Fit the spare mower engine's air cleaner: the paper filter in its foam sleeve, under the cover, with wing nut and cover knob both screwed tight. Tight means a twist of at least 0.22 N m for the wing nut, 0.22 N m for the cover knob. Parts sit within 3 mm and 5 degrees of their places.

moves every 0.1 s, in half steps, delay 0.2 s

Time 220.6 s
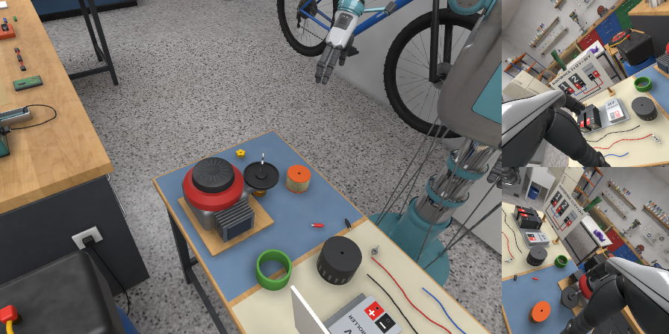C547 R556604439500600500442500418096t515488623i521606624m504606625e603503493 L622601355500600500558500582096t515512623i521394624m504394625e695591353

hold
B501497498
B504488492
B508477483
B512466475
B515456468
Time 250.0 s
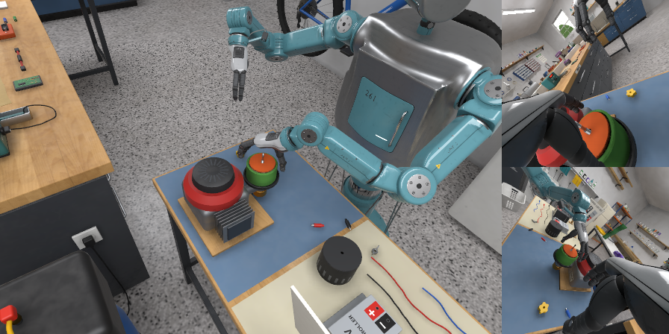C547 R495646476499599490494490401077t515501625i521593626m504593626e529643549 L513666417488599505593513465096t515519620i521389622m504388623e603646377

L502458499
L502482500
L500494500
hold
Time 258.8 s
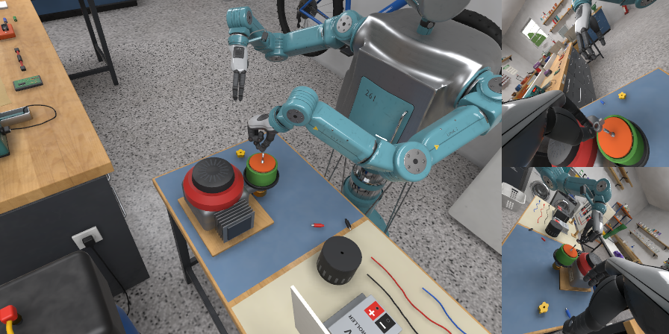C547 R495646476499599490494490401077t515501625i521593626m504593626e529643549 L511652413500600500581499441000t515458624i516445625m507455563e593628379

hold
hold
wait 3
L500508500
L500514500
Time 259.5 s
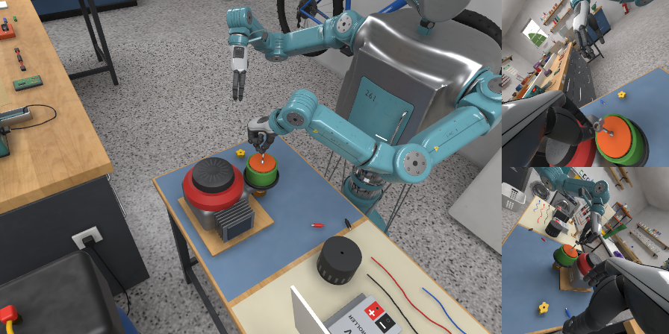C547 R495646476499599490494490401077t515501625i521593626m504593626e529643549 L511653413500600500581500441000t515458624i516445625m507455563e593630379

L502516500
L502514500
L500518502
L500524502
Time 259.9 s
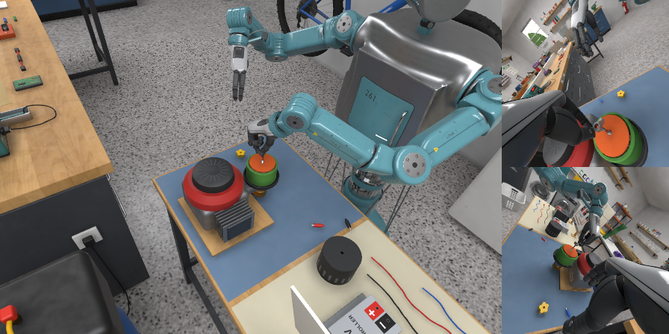C547 R495646476499599490494490401077t515501625i521593626m504593626e529643549 L511655413500600500581500441000t515458624i516445625m507455563e594631379

L500530500
L500532498
L500528498
L500518500
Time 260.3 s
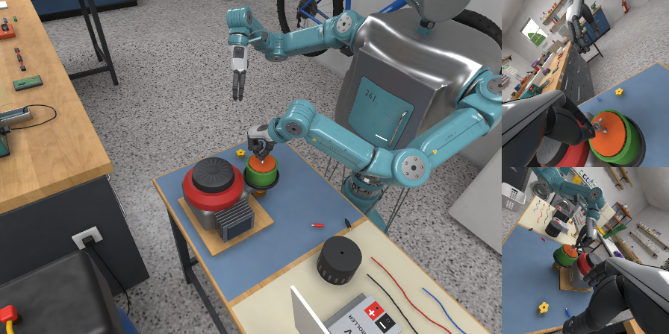C547 R495646476499599490494490401077t515501625i521593626m504593626e529643549 L511662413500600500581500441000t515458624i516445625m507455563e595634379

L500510500
hold
hold
Lt501492497i501505498
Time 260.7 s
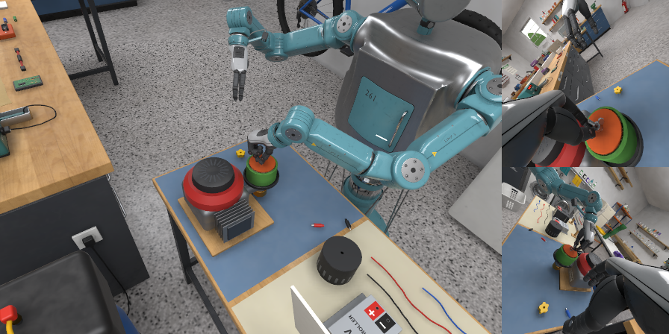C547 R495646476499599490494490401077t515501625i521593626m504593626e529643549 L511664413500600500581500441000t515458624i516445625m507455563e595636379

Lt500511502i499483501m499500510
Lt499538502i498452497m498484539
Lt501562493i502434487m496444551
Lt498559486i504446483m498418533
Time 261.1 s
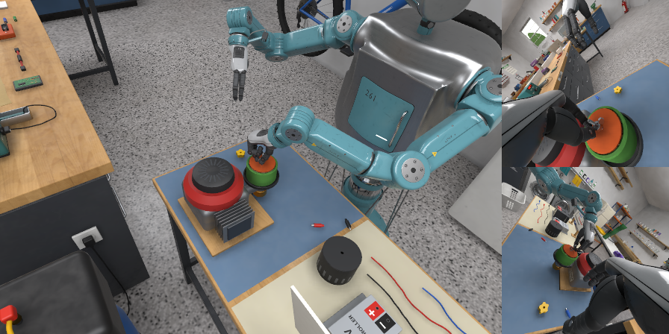C547 R495646476499599490494490401077t515501625i521593626m504593626e529643549 L511664413500600500581500441012t515469626i515428626m506456577e595636379

Lt500544481i503472487m500432509
Lt499523486i504489493m501465494
Lt501511492i503494495m501486494
Lt501503496
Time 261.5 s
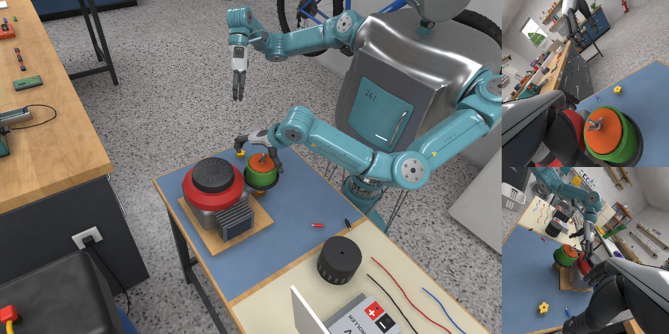C547 R495646476499599490494490401077t515501625i521593626m504593626e529643549 L511664413500600500581500441096t515530613i519375611m504379612e595636379

Lt500502498m500496498
R505502487 L500486500t500494505i500506506m500506506
R513504462502496500500 L498464500t500488509i500511510m500512510
R522508433504492501500 L509452488500492500500t500489509i500511510m500512510
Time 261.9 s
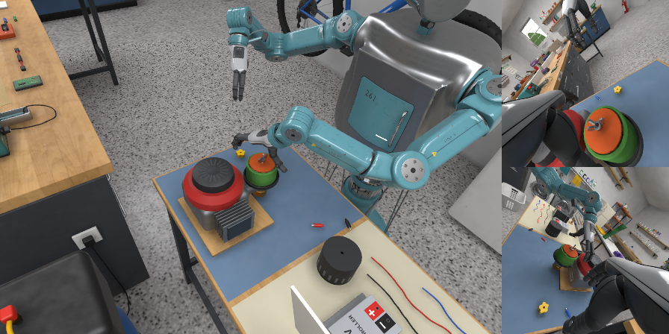C547 R495646476499599490494490401077t515501625i521593626m504593626e529643549 L511663413500600500581500441096t515535608i521372608m504371610e595635379

R528512408504488501500 L533456467501480502500t500491506i500506504m500506504
R531514394504486501500 L554474445501472504500t500496503m500501500
R530514392504486501500 L566500431501468504500t500503498i500504502m500502500e572528433
R530516394504486501500 L569518426501468502500t500507496i500503502m500502502
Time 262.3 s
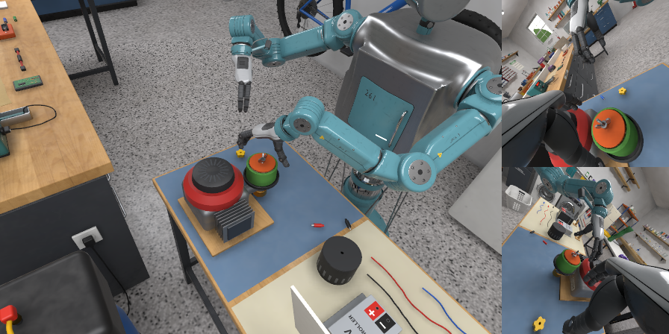C547 R500648458500600493502493400077t515501625i521593626m504593626e524645536 L517655407498600500587502451096t515522617i521382617m504382618e600635372

R529518396504486501500 L572526423501468502500t500501499m500503502
R531516394504486501500 L572526423501470502500t500497502
R536514393504486501500 L572528423501470504500t500496502
R538516392502484500500 L572528425501468504500t500497502
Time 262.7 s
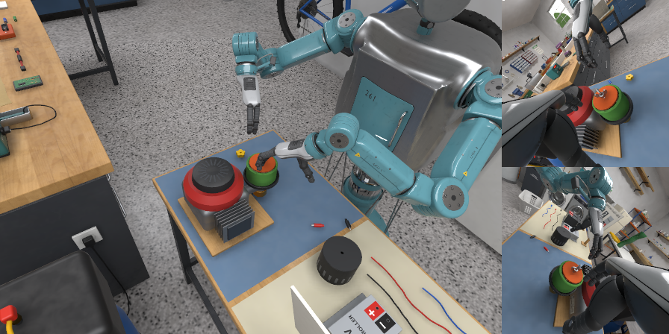C547 R505651439500600496510496401077t515501625i521593626m504593626e521645521 L529659393496600500595504470096t515526615i521385619m504384620e613640363

R540520394502486500500 L573528427501468502500t500497501i500503502m500502501
R532526409504488501500 L571526429501470502500t500501499i500500501m500500501
R522532435502490500500 L571528429501470502500t500499500m500499500
R509536461500494502500 L571530427499468504500t502500500i500499499m500499500
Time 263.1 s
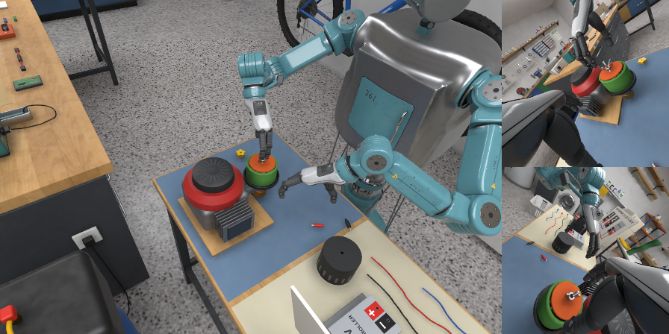C547 R513655417500600499521499402077t515501625i521593626m504593626e521644501 L544664377492600500599508492096t515521618i521386620m504385620e633646355

R504538484 L573532427499468504500
R501528496 L571532427501470504500t501500500
R500514500500500500500 L564534429501470502500t498500500
L548536446500476502500t498500500
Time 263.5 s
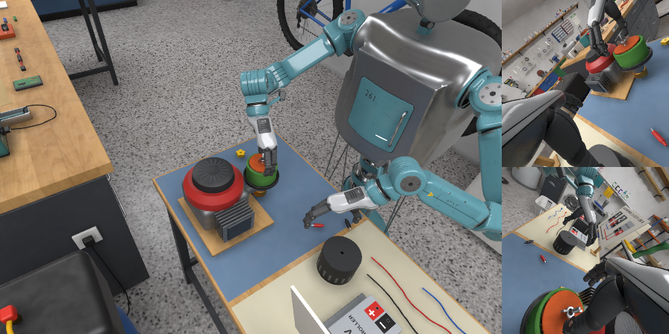C547 R515663410500600500525500403077t515501625i521593626m504593626e524645494 L559670362489599498598511515096t517521618i521386619m504384620e653647352

L525540473
L508534494500496500500
L500518500
hold
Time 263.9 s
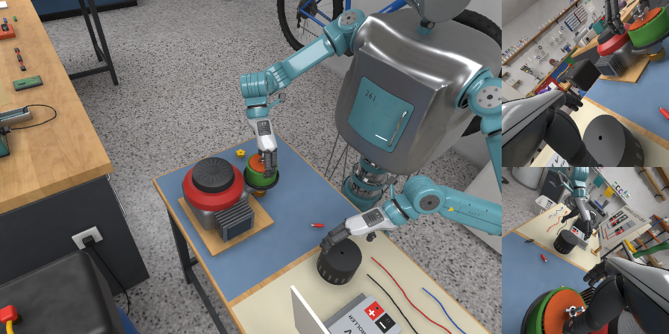C547 R515663410500600500525500403077t515501625i521593626m504593626e524646494 L567679353488599497595512528096t515521618i521385619m504384620e668646352

hold
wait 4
R511502498
R524504495
R529504491
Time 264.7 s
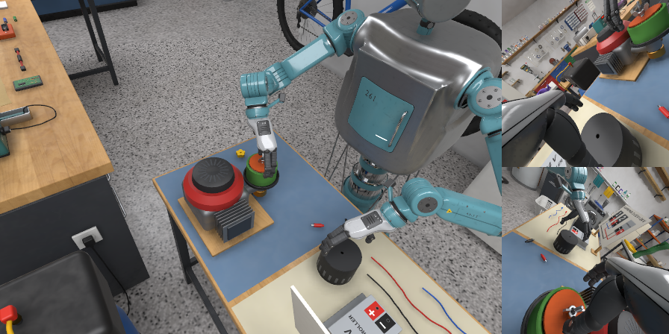C547 R515663410500600500524500403077t515501625i521593626m504593626e524646494 L567679353488599497595512528096t515521618i521385619m504384620e667646353

R527502484
R518502476t501501500
R509502469
R501502469t503504501
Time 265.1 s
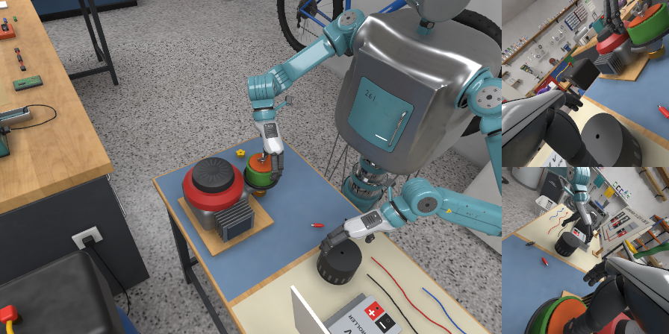C547 R520664407500600500525500403080t513498624i521593626m504593626e526647492 L567679353489599497595512528096t515521618i521385619m504384620e667646353

R492500471t502506501
R483498477t501507501
R475498484t499507501
R470498495t497507500
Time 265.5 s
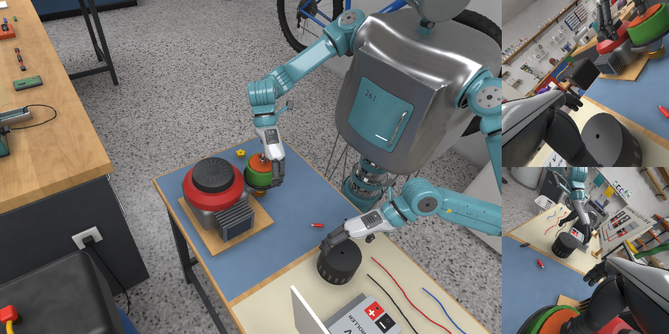C547 R520664402500600500524500403080t518498624i521593626m504593626e526645488 L567679353488599497595512528096t515521618i521385619m504384620e667646353

R468498507t496505500
R471500518t494503500
R477502525500500500500t493499500
R488502532t493496499
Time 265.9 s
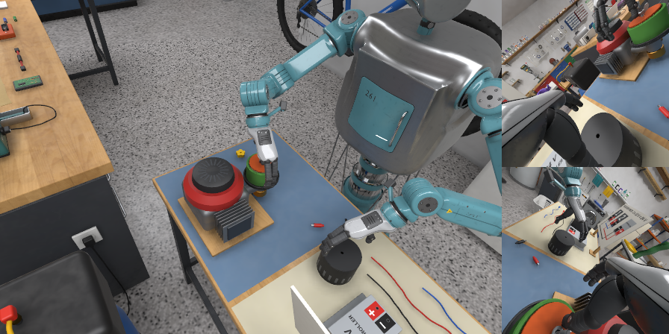C547 R514664402500600500524500403071t519507625i521593626m504593626e526643487 L567679353488599497595512528096t515521618i521385619m504384620e668646353

R498502534t494493499
R511502531t497491499
R520502527t500490499
R527502515t503491499
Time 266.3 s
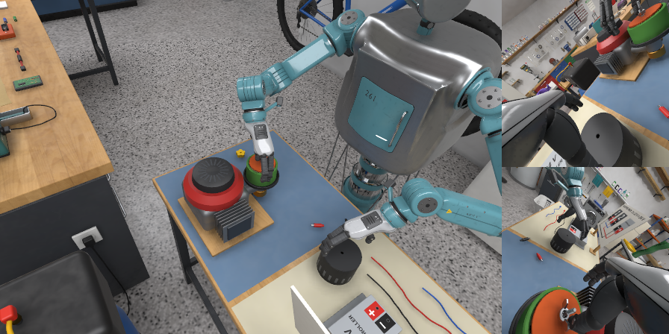C547 R513664408500600500524500403072t510506624i521593626m504593626e524645493 L567679353488599497595512528096t515521618i521385619m504384620e667646353

R530502503t504493500
R531502489t506496500
R527500480t506499501
R517500473t507502501
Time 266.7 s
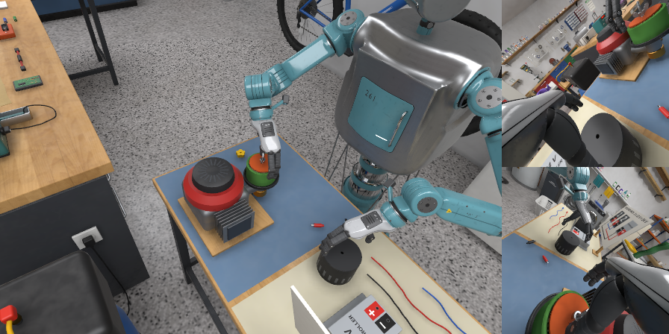C547 R518665410500600500524500403081t510497623i521593626m504593626e525647495 L567679353489599497595512528096t515521618i521385619m504384620e667646353

R505500470t506504501
R492500471t505506501
R484500473t503507501
R476500480t501508501
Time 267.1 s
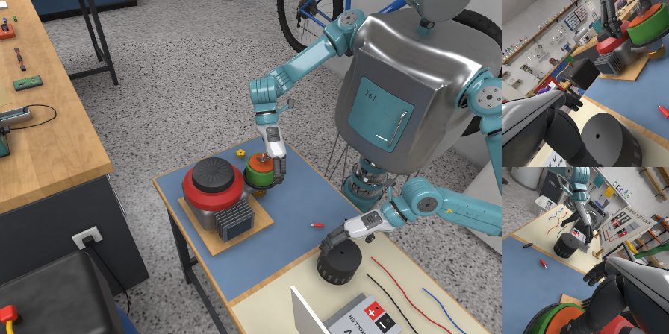C547 R521665404500600500524500403083t517495624i521593626m504593626e526646489 L567679353488599497595512528096t515521618i521385619m504384620e667646353

R472500489t498508501
R467500498t495508500
R465500508t494506500
R471502520t492503500
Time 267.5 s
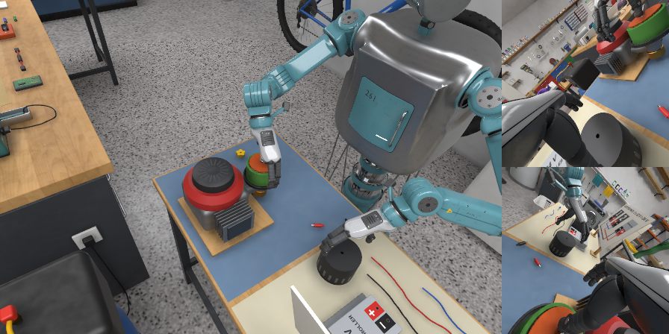C547 R517665401500600500524500403077t523501625i521593626m504593626e526644487 L567679353488599497595512528096t515521618i521385619m504384620e667646353

R478504530t491499500
R490504535t490495499
R500504535t492492499
R511502529t496491499
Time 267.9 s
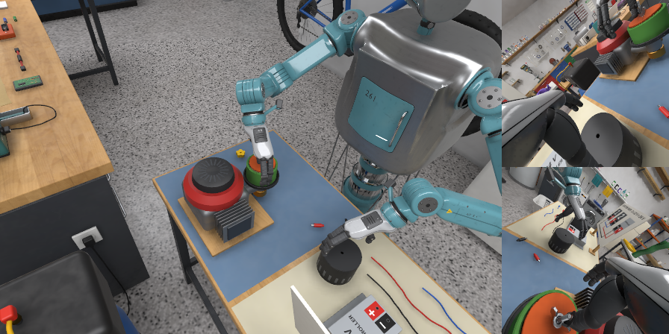C547 R512665405500600500524500403068t516510625i521593626m504593626e525643489 L567679353488599497595512528096t515521618i521385619m504384620e668646353

R522502522t499491500
R529500509t502493500
R531502499t504495500
R529502489t506497500
